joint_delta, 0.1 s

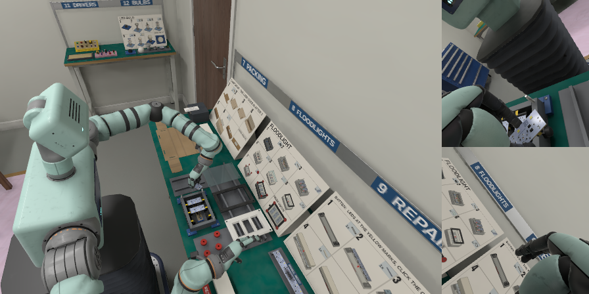R joints 8 68 -16 133 -6 -49 87, 505 -294 172, 77 0 -64, 63 17 75, 81, tips 13 -10 103, 18 89 104, 3 90 105. L joints 85 44 -82 81 156 -97 -71, 450 91 76, -1 -1 -100, 85 53 -2, 12, tips 13 -22 104, 13 -57 105, 5 -36 59. Torso joints 225. Base. Camera 268 -573 920, 30 68 -67, 93 -38 4

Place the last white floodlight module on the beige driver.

Rt500500500i500500500m500500500 L492503509531459592555496t500498500i500503499m500500500 B500500500
